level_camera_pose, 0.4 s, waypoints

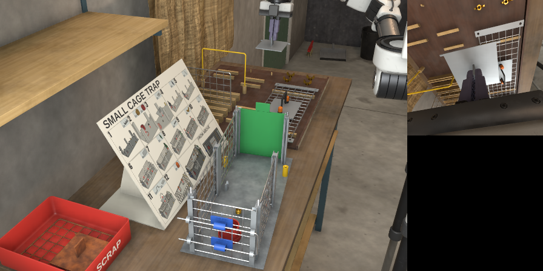R 240 512 1557, -7 99 -15, 92 1 -39, 3. Base. Camera 732, -1 51 86, 100 2 0
R560628639493599485592501461003 B500500500

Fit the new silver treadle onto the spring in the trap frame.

R565620621493598484592500461000
